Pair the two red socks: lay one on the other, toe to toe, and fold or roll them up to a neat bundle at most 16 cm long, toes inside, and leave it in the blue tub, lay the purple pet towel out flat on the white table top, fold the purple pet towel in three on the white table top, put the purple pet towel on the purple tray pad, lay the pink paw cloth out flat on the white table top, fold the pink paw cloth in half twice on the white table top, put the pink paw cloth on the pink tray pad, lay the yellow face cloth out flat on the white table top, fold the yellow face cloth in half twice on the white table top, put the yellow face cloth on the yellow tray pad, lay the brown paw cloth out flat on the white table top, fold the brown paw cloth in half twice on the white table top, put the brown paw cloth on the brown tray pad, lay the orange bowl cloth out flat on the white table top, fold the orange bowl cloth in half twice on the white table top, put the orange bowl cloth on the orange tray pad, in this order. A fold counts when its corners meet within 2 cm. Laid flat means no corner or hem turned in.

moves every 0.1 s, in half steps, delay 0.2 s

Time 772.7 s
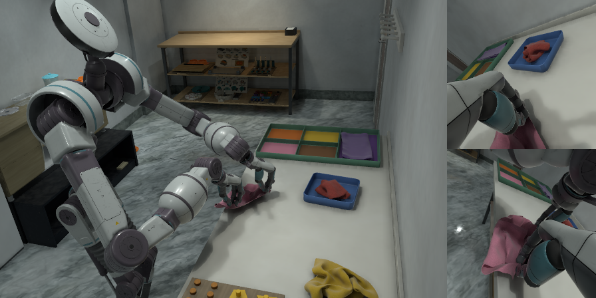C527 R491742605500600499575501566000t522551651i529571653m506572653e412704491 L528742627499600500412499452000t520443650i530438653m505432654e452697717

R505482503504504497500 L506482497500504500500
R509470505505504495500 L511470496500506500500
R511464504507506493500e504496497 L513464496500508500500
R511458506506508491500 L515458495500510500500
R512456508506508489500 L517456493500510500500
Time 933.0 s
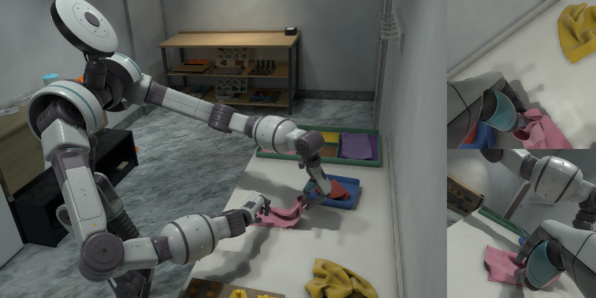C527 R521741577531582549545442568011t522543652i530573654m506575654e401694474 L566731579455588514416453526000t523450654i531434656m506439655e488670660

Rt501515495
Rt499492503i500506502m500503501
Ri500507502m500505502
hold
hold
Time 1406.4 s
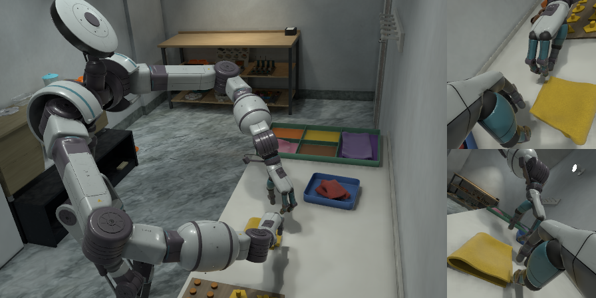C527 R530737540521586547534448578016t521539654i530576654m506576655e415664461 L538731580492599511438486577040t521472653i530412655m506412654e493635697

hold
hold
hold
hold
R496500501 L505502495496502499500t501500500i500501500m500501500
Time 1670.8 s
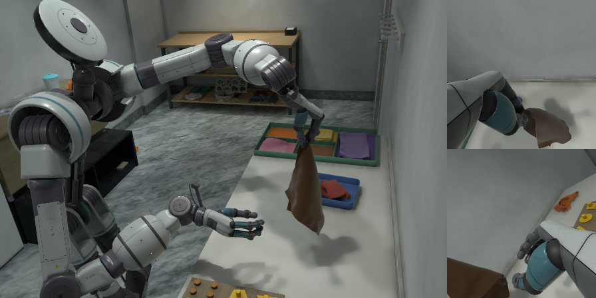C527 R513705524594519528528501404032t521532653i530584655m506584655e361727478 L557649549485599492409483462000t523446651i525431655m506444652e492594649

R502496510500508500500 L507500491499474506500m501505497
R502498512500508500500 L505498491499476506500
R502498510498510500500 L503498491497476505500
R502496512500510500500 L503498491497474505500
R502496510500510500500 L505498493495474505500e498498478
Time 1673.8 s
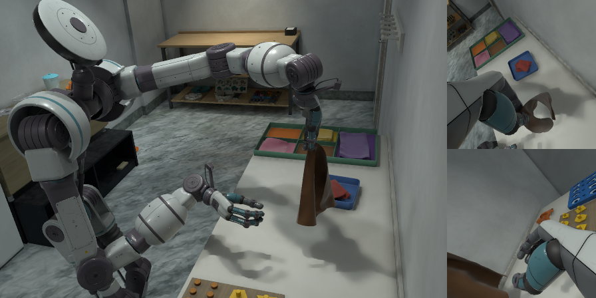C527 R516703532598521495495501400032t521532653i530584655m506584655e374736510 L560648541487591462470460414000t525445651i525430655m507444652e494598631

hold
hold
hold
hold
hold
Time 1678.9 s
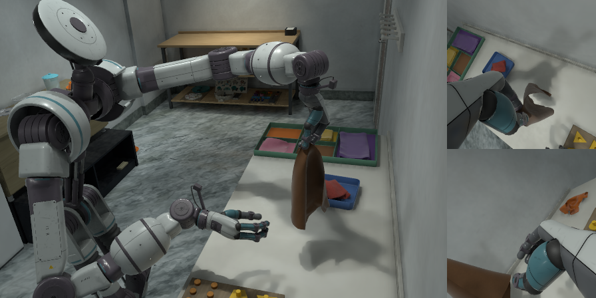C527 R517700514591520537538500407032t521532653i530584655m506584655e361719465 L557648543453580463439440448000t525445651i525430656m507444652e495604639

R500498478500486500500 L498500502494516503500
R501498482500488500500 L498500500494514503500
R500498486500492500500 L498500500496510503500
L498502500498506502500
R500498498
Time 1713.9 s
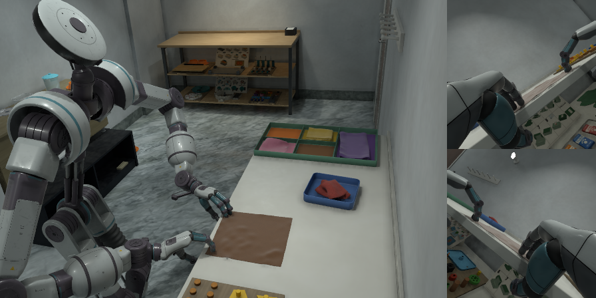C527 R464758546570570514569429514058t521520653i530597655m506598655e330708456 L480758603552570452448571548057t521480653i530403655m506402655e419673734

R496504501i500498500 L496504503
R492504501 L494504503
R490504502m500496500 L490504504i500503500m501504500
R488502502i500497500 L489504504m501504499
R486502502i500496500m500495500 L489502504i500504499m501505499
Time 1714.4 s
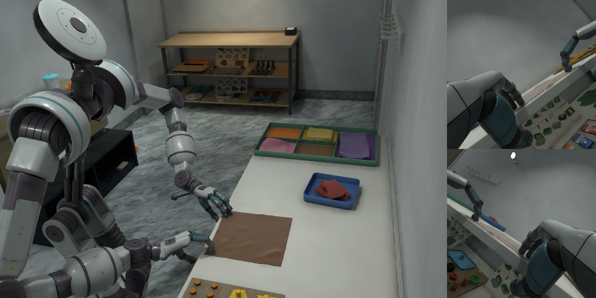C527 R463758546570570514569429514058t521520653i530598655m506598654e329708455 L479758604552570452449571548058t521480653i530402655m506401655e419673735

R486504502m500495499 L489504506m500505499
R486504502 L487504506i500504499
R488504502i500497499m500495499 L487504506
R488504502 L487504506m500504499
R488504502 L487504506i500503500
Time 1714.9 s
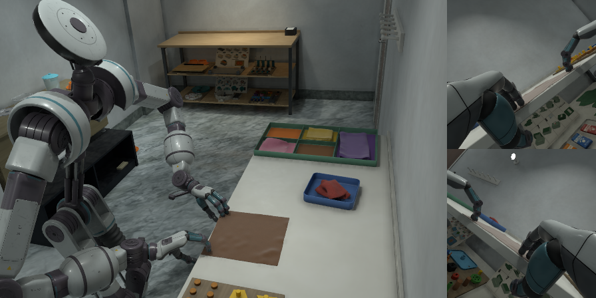C527 R459758547570570514569429513057t521520653i530596655m506597654e327707455 L476758605552570452449571548057t521480653i530404654m506403654e418672735

R486506502 L489504504m500505499
R488506502 L490504504m500504500
R490504502 L490504504m500504500
R492504501 L492504503i500503500
Rm501496500 L494506503
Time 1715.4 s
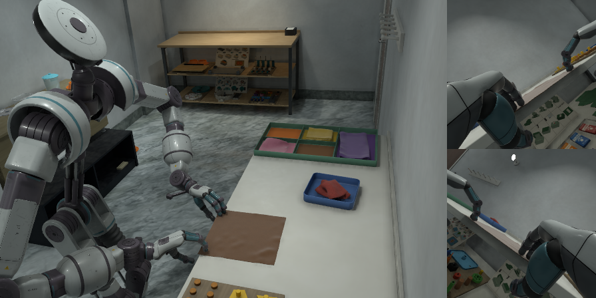C527 R457758547570570514569429513056t521520653i530596654m505597654e325707455 L474758606552570452449571548056t521480653i530404654m506403654e417671736

Ri500498501
L498504502i500502501
R498500500 L500500502
R500496500m500495499 L500496502m500505499
R500492500m500496499 L500490500i500501500
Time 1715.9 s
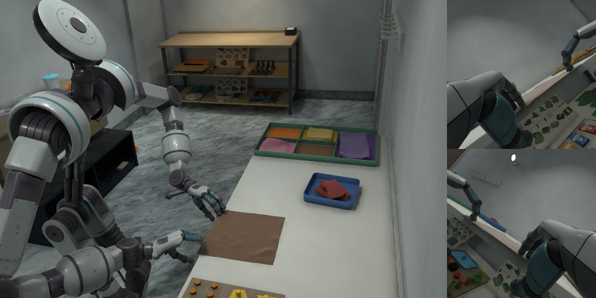C527 R456757548570570514569429513056t521520653i530595655m506596655e325706455 L473757606552570452449571548055t521480653i530405655m506404655e416671737

R500488500i499500499 L500488500i500499500e507488503
R498484500i500501499m500501500 L500486500i500498499m500499500
R498486500i500502500m500503501 L500486500m500497501
Rm500504501 Lm500496501
R500498500 L498498502i500499500
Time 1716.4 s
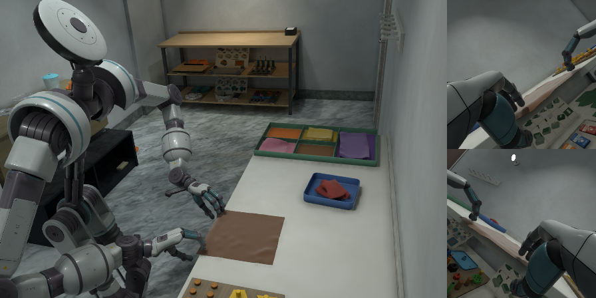C527 R456754548569571514569429514054t521520653i530595654m506594654e325705454 L473754606552571452448571548054t521480653i530405655m506406654e417669738

hold
L500500500
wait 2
R507498503t500501500i500499500m500499500 L502498489t501499500m500501500
R515496504t501507499i500495499m500497499e514504500 L507496481t501493500i500504500m500502500
R522498500t500502500i500498500m500498500 L515498481t500498500i500501500
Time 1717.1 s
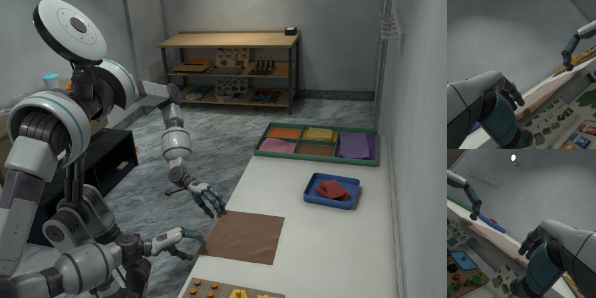C527 R456754548569571514569429514056t521520653i530596655m506596655e325705454 L473754607552571452448571548056t521480653i530404654m506404655e417669737

R525502494t500503500i500498500 L524502488t500497500i500502500
R525504494t500508499i500495499m500497499 L525504492t500501500i500501500m500502500
R521502492t500502500i500498500m500497500 L523502494t500499500
R511500494t500501500i500498500m500499500 L514498498t500501500i500500501m500501500
R504496497t500507499i500495500m500497500 L504496501t500493499i500504499m500502499
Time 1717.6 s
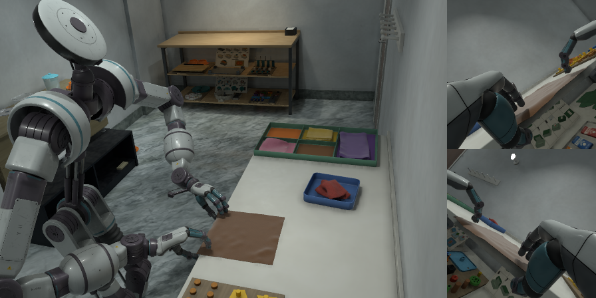C527 R462754547569571514569429514044t522527653i530590654m506593654e329707454 L478754603552571452448571548050t521477653i530407654m506407655e419671735

R498492498t500501500i500498500m499498500 L499494504t500499500i500501500m500502500
R496492499t500503500i500496500m499495500 L497494505t500496500i500504500m500505500
R496492499t500501501i500496500m500496500 L496492503t500497500i500504500
R496492499m500494500 L496492503t500495500i500506500m500506500
R496492499t500503500i500496500 L496492503t500492500i500505500m500505500
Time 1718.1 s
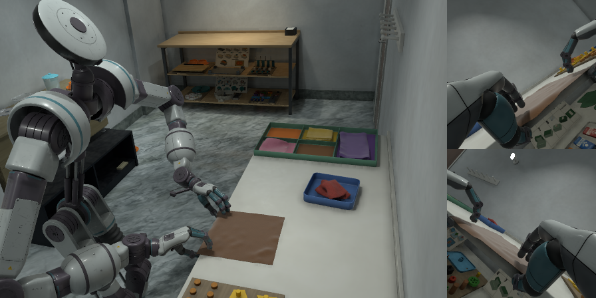C527 R462752546569571514569429514038t522530653i530587654m505588654e329706453 L479753603552571452448571548043t521473653i530410655m506411654e419670736

R496492499t500505500i500496500m500495500 L497492505t500496500i500506500m500506500
R496490499i500496500m500495500 L499490504t500494500i500508500m500505500
R496490499t500505500i500495500m500494500 L498490502t500496500i500506500m500506500
R498492498t500506500 L500492502t500493500i500505500m500505500
R501494496t499504500i500496500m500495500 L502494502t500497500i500505500m500505500
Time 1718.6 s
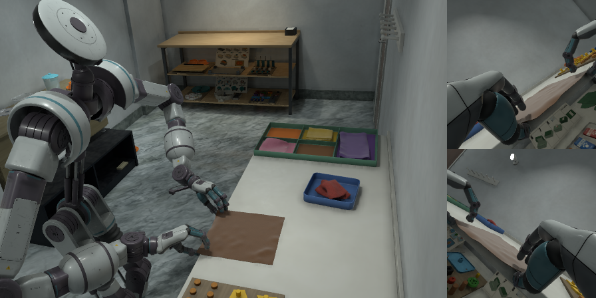C527 R461750546569571514570429514025t522535653i530580654m506581654e328705452 L478750604552571452448571548025t522465653i530420655m506419654e418668737

R503496495t499504500i500496500m500495500 L505496503t500496500i500505500m500505500
R503496495t500504500i500496500m500495500 L506496501t500496500i500505500m500505500
R505496495t500499500i500496500m500495500e509496492 L506496499i500505500m500505500
R508496497i500496500m500495500 L506496497t499496500i500505500m500505500
Ri500496500m500495500 L504498499t499496500i500506500m500505500
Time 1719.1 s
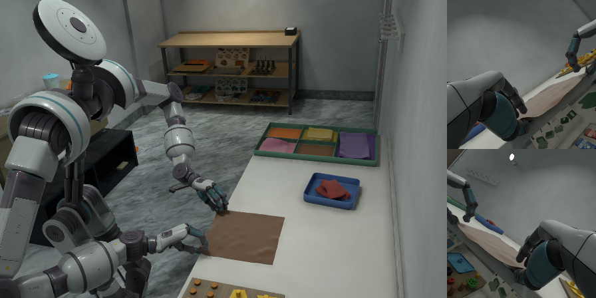C527 R461749545569571514570429513014t522539654i530574654m506573654e329704451 L479749604552571452448571548011t522458653i530427655m506427655e418667738

Ri500495500m500495500 Lt500496500i500506500m500505500
R504500499i500495500m500495500 Lt500495500i500506500m500505500
Ri500495500m500495500 Lt500495500i500506499m500505500
Ri500495500m500495500 Lt500495500i500506499m500505500
Ri500495500m500496500 Lt500493500m500505500
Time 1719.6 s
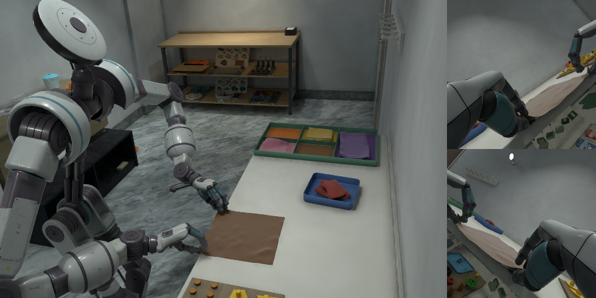C527 R462748545569571514570430513009t523537654i530567655m506565655e330704451 L480748604552571452448571548000t521453654i530434656m506434655e418667738

Rt498506499m500499499 Lt501489497i499509497m500504498
Rt498510498i500496498m500498499 Lt502476491i499517493m501508495
Rt498511498i500496498 Lt504465484i498524489m501512493
Rm500498500 Lt504464484i498525489m501512494
hold
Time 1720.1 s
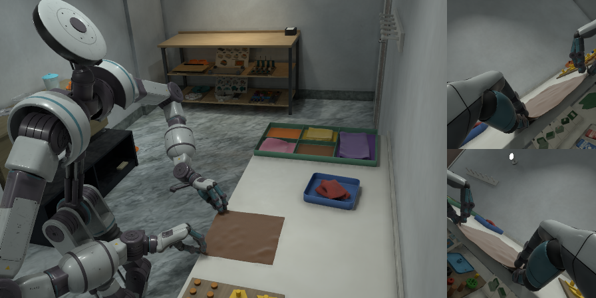C527 R462748545569571514570430513002t524538654i529560654m506561654e330704451 L480748604552571452448571548000t521452654i530436655m506438654e418667738

hold
Rt498510498m500499500
Ri500499500
hold
Ri500498500
Rt498510497
Rt498511497
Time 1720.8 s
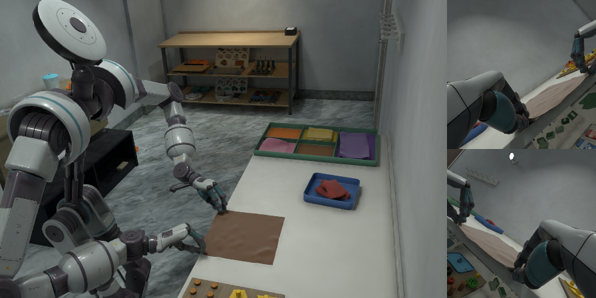C527 R462748545569571514570430513000t524539654i530559654m506559654e330704451 L480748604552571452448571548000t522452654i531438655m506441654e418667738

Ri500498499
hold
Ri500498499
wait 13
R512490498500500500500 L506492497500500502500
R517482495501500504500 L511484496501500506500
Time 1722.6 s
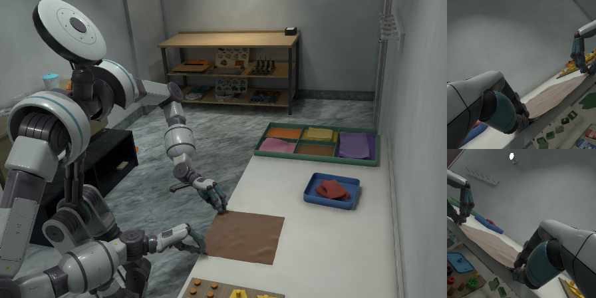C527 R462748545569571514570430513000t523539654i530559654m506559654e330704451 L480748604552571452448571548000t522452654i531438655m506441654e418667738

R525474492503500508500 L521474494504500510500
R534470488504500511500 L527472493504500513500
R537470490505500517500t500508498i500497499 L535468492505500517500
R537466490505500519500t501508498i499496499m500499499 L539468491506500521500
R539466491506498521500t501509498i499495498 L541466489506500523500e534466498
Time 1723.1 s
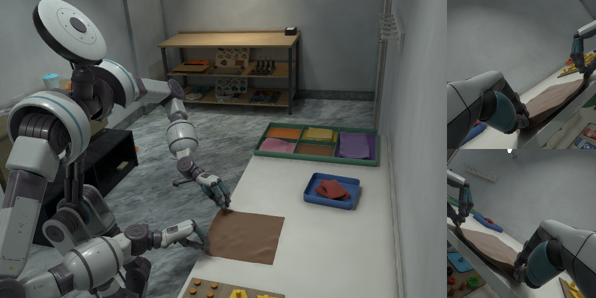C527 R468743543562577516576436511000t521544653i530560654m506559654e338701446 L485742603545577454442564550000t522452654i531438655m506440654e421663739

R541468489506498523500t501509498i499494498 L541468489506500525500
R543468489509500527500t502511497i500494498m501498499 L543466489508500525500
R542466487509500529500t502512496i500493497 L543466489509500527500
R543468489507500529500t502513496e584454467 L543466489507500529500
R543470489507500529500t502513496i499491497m500497499 L545470488507500529500e550458483
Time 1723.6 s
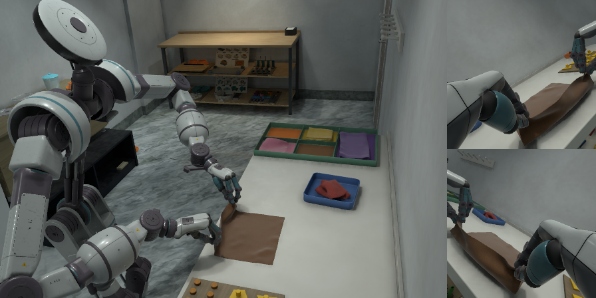C527 R478735540544587521588454508000t521545653i530560654m506559654e357693437 L495735600526588459429546553000t522451654i531438655m506440654e431654737

R544474486509500529500t502513496i499490496m500497498 L545474488509500529500e551464479
R546480486509498529500t502514495m500496498 L545480488509500529500e554464474
R550480485509498529500t502516495i499490496 L549482488509500529500e558462470
R552480485509500529500i499490496 L552484485509500529500e559462465
R550488485507500529500t503517494i499489496 L550490485509500529500
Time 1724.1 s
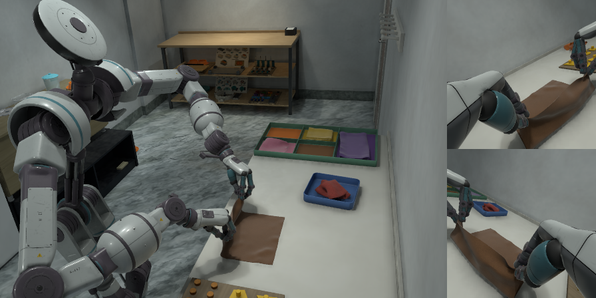C527 R489729537520594528597477506000t520546653i530559654m506558653e377683432 L506729597503594466420523556000t521451654i531438655m506440654e445644731

R552492485507500527500t503518494i500488495m501496498 L551492487509500529500
R552496485506500525500t503519494 L551494487509500527500
R551502487508500523500t503519493i500486494m500495497 L550500485506500525500
R549508488508500521500t503520493i498486494 L550506485506500523500
R549512488506500521500m500494497 L551512487508498521500
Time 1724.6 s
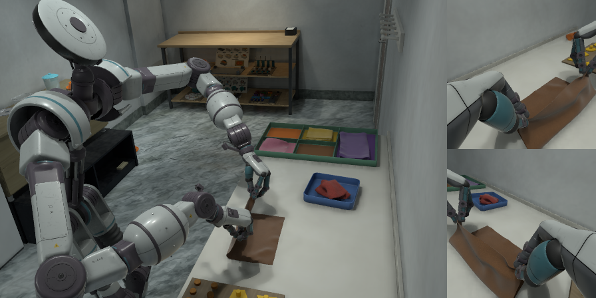C527 R501728534498594534600501505000t521547653i532560654m506559654e392677434 L519727594480594472418499557000t521451654i531438655m506440654e461633720

R548514486506500521500t503521492i496486494 L549516488507498519500e546492449
R549516488505500519500t504522492i499485493m501494497 L547518488505500519500
R545522488505500517500t505523491i501484493 L547522488505500519500
R543524489505500517500t505521492i502485494e543498523 L545526488505500517500
R541530489505500517500t503520492i497488495m501495497 L538530487505500517500
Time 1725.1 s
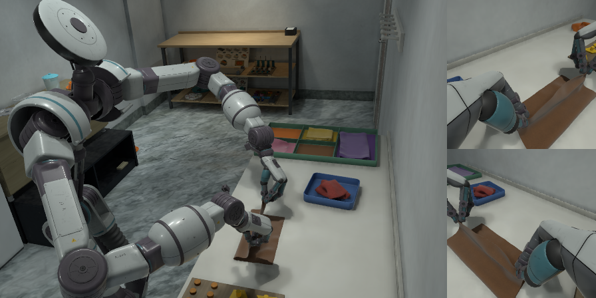C527 R513732531480590539598519506000t520547653i531558653m505558653e405678439 L531732591462590477420481556000t521451654i531438655m506440654e472633706

R537534490505500517500t503515495i498491496m501497498 L533534490507500517500
R529538491503500516500t504518494i499488495m501496498 L529536491507500515500
R523536492502502514500t505521492i500486494m501495497 L523536492504498513500
R515530495502502510500t505524490i499485493m501494496 L515528495504498510500
R512522498501500506500t504523491 L510522498503500506500e510510478
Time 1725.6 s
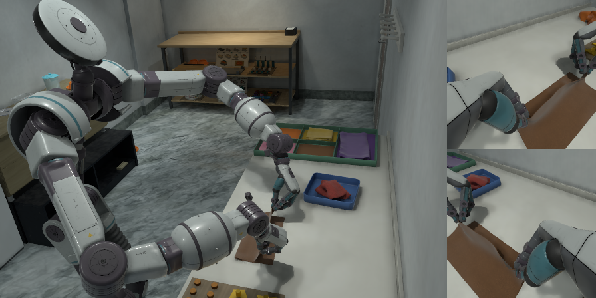C527 R521741529466584543594534507000t520547652i531558653m506558654e414679446 L538740588449584481424466555000t521451654i531439655m506440654e479640694

R506510499t504520492i499487494m501495497 L506510499
Rt504514495i501489496m501496498 L502504500500500500500
Rt504511497i500491497m500497499
hold
hold
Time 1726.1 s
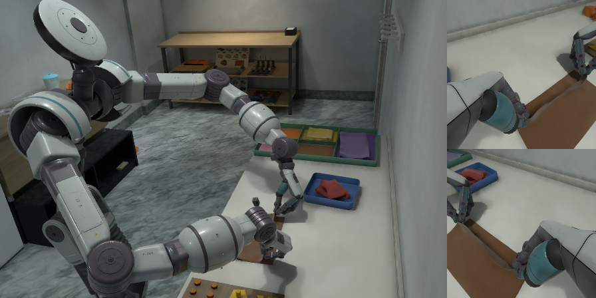C527 R522743528464583544593536507000t520548652i530559654m506558653e416680448 L540743588447582482425463555000t521451654i531439655m506440654e480642691

Rt503512496
hold
hold
hold
hold
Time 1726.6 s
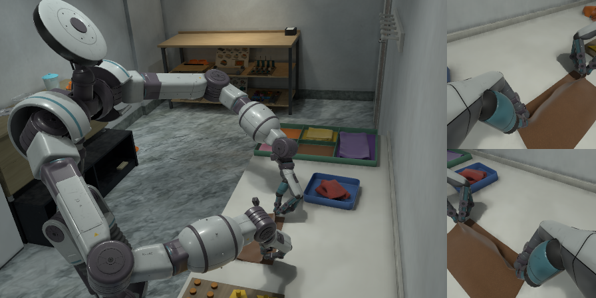C527 R522744528464583544593536507000t520547652i530558654m505558654e416680448 L540743588447583482425463555000t521451654i531439655m506440654e480642691

hold
R502502500 L502502500
R502504498500500502500 L502506502
R504508497 L504508501500500502500
R504508497500500502500 L504510499
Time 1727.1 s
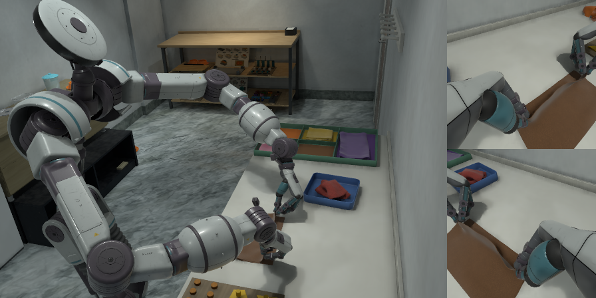C527 R522744528464582544593537507000t520547652i530558653m505558654e416681448 L540744588447583482425464555000t521451654i531439655m506440654e480642690

R506510497 L504510499500500502500
R506510497 L504512501
R504510497 L504512499
R502510498 L502512500
R502508498 L502508500
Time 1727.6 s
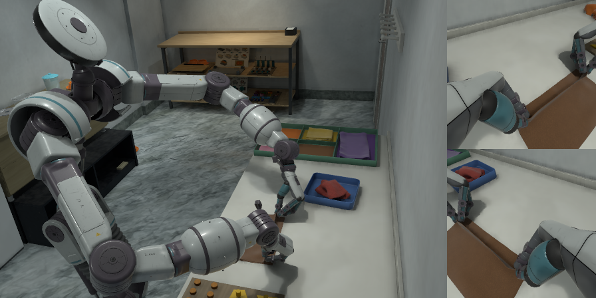C527 R524746527463582544592538507000t520547652i530558653m505558654e417681449 L541746588445582482425462555000t521451654i531439655m506440654e481645689

R502506500 L502504502
R502504500
L500502500
hold
hold
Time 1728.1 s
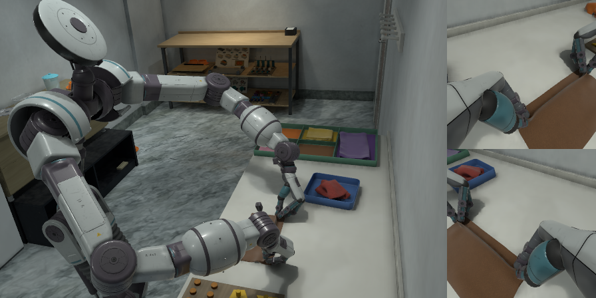C527 R524748527463582544592538507000t520547652i530558653m505558654e417682450 L541748588446582482425462555000t521451654i531439655m506440654e481645688

hold
R500500500500500502500 Lt504466485i497521490
Rt503509497i500498499m501501499 Lt503475489i498514493m500505496
R500498500t502502500i500508502m500508501 Lt501491496i499501499m500496499
Rt502498501i500512501m500512501 L500498500t500503499i499490501m500490500
Rt502498501i500508500m500511501 Lt501506500i499489501m500490501
Rt503498500i500512499 Lt501506501i499492499m500491501
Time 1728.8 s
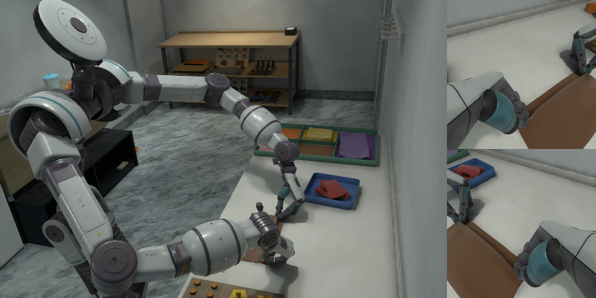C527 R524748527462582544592538507000t519547653i530560654m506563654e417682450 L541748588446582482425462555000t521450653i530436655m506437654e481645688

Rt501499500i500507500m500502500 Li499497499m500496501
Ri500504501m500501500 Lt500501500i500501499m500499500
Rt500498500i500501500m500503500 Lt500501500i501500500m500499500
Rt500497500i500501500m500505500 Lt500502500i500499500m500497500
R502498500t500498500i500501500m500504500 L502498500i500499500
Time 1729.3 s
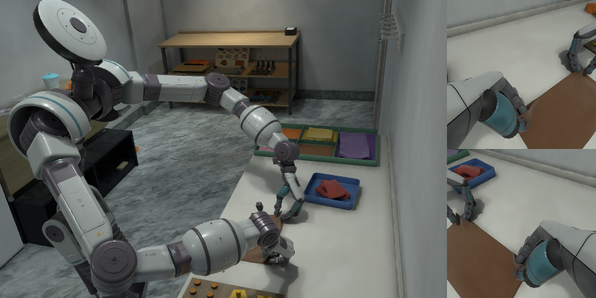C527 R524747527462582544592538507007t522545653i530573655m506571654e417682450 L541747588446582482425462555008t521456653i530427654m506428654e481645688

R504496499t500496500i500504500m500507501 L504496499t500505500i500496500m499493500
R506496497t500498500i500502500m500505501 L506496499t500501499i500499500m499496500
R506498497t500495500i500505500m500506501 L506498499t500504500i500496500m500496500
R506500497t500496500m500505500 L506500499t500504500i500496500
R508500499 L508500499
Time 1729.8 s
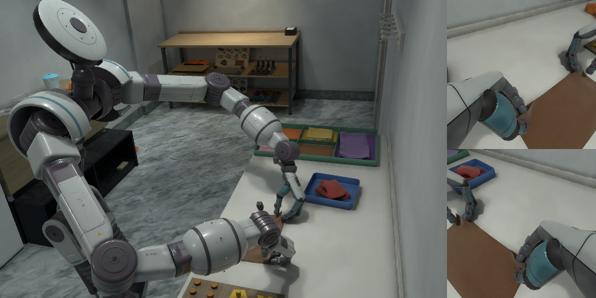C527 R525747527462582544592538507016t522541653i530576654m506578654e418681450 L542747588446582482425462555015t521459653i530425655m505423654e481645688

R511500496 L512500498
R515500493m500502501 L516500497
R515502491 L518500497
R515500493 L517498495e507496483
R517498493m500500501 L518498497
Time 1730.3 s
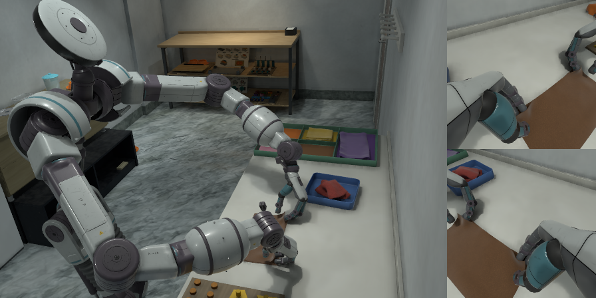C527 R528746526462582544592538507023t521537653i530579655m506581654e420681452 L545747587445582482425462555022t521463653i530421654m506421654e482646685

R519496493 L520494497
R517496491m500498500 L520496499
R519490491 L522488498
R520480488t500498500i500502500m500500499 L522480500t500501500i500499500m500498500
R516472487e511482494 L517474503t500502500i500498500
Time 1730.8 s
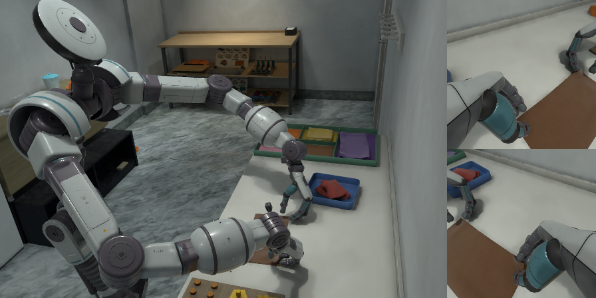C527 R532746523462581544592539508023t521537653i530579655m506580655e423680454 L550746587445582482425462555022t521463653i530421654m506421654e483646681

R510466486 L515468507m500498500
R504466487 L512464510
R500468490 L508466509
R499480494 L503480504
L500494500
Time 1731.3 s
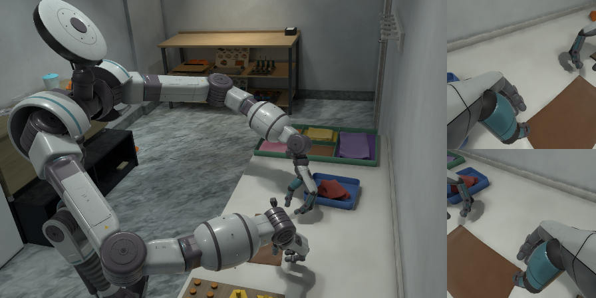C527 R535738520463582544592538507026t521535653i530581655m506581654e424676452 L554738588446582482425462555026t521465653i530419655m506419654e484643683

L500502500500500502500
hold
hold
R498500502499496496500t500499500m500501500 L496498499502498498500i500499500m500499500
R495500505499490494500i500501500 L491498497503494495500t500502500e500480510
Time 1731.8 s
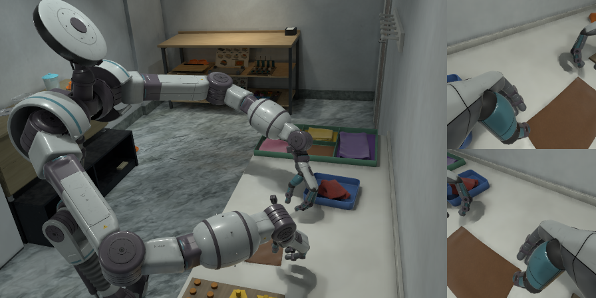C527 R535736520462582544592538507026t521535653i530581655m506581654e424676451 L554736588445582482425462555026t521465653i530419655m506419654e484643683

R490498510498482490500m500501500 L489498498507492493500i500498500m500498500
R488498512498476488500t500498500i500502500m500502500 L488500500507490491500
R486500515498472486500i500501500 L484500499506488489500t501502500i500498500m500498500
R486500515498472486500i500501500 L482500499508486488500
R485498517498470486500i500501500 L483498497508486486500t500503500i500498500m500498500
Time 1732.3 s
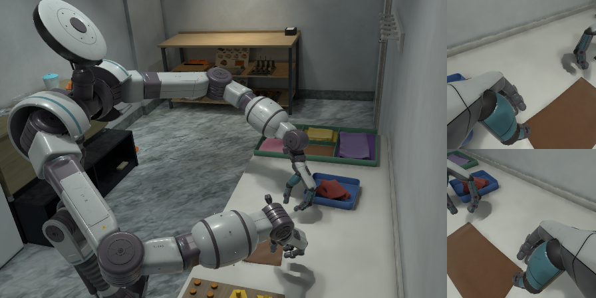C527 R533736522463585537593531520029t521534653i530583655m506583654e423677451 L552736588451585482420464548030t521467653i530417655m506417654e483637687

R485498517497470484500t500499500i500502500m500501500 L483498497508486488500t500501500
R485500517499470484500 L481500497508488488500t500503500i500497500m500497500
R485500517500470486500t500498500m500502500 L481498497508488488500t500501500i500499500m500499500e502464502
R482498515498470486500 L481500497508486488500t500503500i500497500m500497500
R483498517498472486500t500498500i500501500m500502500e497496494 L481498495510486488500t500501500i500499500m500499500
